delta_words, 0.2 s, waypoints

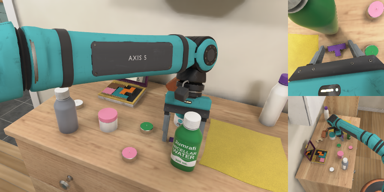R 116 384 397, -8 92 -37, -97 0 22, 74. Camera 404, 3 54 84, 100 -5 0

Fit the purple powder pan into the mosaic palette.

R right 0 close 21
